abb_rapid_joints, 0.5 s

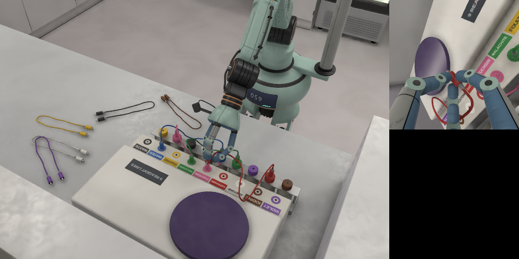R joints -8 27 88 -26 14 -146, 714 78 217, 73 1 -69, -69 7 -72, 10, tips 0 -13 147, 12 4 147, -12 5 147. Torso joints 298. Base. Camera 1360 392 1027, -62 -35 -70, -50 86 1
MoveAbsJ [-8.1,27.4,87.6,-25.8,13.7,-146.1], vmax, fine, tool0;
g_MoveTo 10.4;
Set_thumb [0.0,-13.2,146.5];
Set_index [12.3,4.3,147.2];
Set_middle [-12.5,5.0,146.6];
Set_torso [298.2];
Set_base [0.0,0.0,0.0];

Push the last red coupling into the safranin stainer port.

MoveAbsJ [-10.2,23.7,87.0,-28.6,16.7,-123.4], vmax, fine, tool0;
g_MoveTo 0.0;
Set_thumb [0.0,-13.1,146.5];
Set_index [2.4,3.0,143.1];
Set_middle [-3.3,3.7,142.6];
Set_base [-0.3,0.2,0.0];
